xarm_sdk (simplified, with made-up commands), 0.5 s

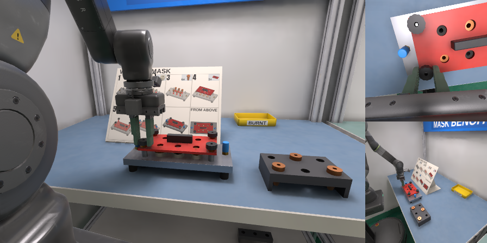R 397 16 84, 0 0 -100, 3 -100 0, 25. Base. Camera -9 -212 265, 92 28 -28, 28 -96 -2
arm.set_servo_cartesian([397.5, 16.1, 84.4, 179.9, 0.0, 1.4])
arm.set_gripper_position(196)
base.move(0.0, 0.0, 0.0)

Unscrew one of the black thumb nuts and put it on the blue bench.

arm.set_servo_cartesian([396.8, 16.2, 84.0, 179.9, 0.0, 70.1])
arm.set_gripper_position(0)
base.move(-0.2, 0.2, 0.0)
